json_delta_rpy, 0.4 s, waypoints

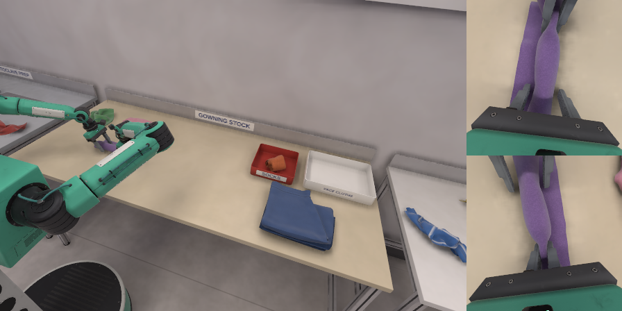R 658 -33 22, 23 32 -92, 97 -3 24, 13. L 654 100 24, 9 -36 -93, -99 4 -10, 58. Base. Camera -236 -860 901, 76 18 -62, 29 -96 7

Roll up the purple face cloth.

{"right": {"position": {"x": -0.1, "y": 0.1, "z": -1.2}, "rotation": {"roll": 0.0, "pitch": 0.1, "yaw": 0.0}, "grip": 0.09}, "left": {"position": {"x": 0.3, "y": -0.6, "z": -4.1}, "rotation": {"roll": -0.2, "pitch": -2.6, "yaw": 0.2}, "grip": 0.34}, "base": {"forward": 0.0, "left": 0.1, "turn_left": 0.0}}
